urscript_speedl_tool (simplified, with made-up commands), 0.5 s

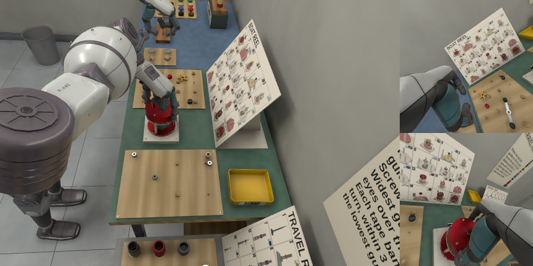R -81 620 593, 1 100 -1, 83 -1 -56, 63, tips 21 1 153, 21 114 155, 9 56 78. L -102 540 902, 0 100 0, -100 0 -7, 13, tips 24 -35 134, 26 -81 135, 9 -54 93. Base. Camera 728, 6 78 62, 100 -8 0

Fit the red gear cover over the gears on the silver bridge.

right: speedl(in_tool([0.000, 0.000, 0.006, 0.00, 0.00, 0.00]), a=5)
right: rq_move(112)
right: set_thumb([-0.003, -0.054, -0.001])
right: set_index([-0.003, 0.053, 0.001])
right: set_middle([0.000, 0.000, 0.000])
left: speedl(in_tool([0.000, 0.000, 0.000, 0.00, 0.00, 0.00]), a=5)
left: rq_move(226)
left: set_thumb([0.000, 0.000, 0.000])
left: set_index([0.000, 0.000, 0.000])
left: set_middle([0.000, 0.000, 0.000])
set_base([0.000, 0.000, 0.000])
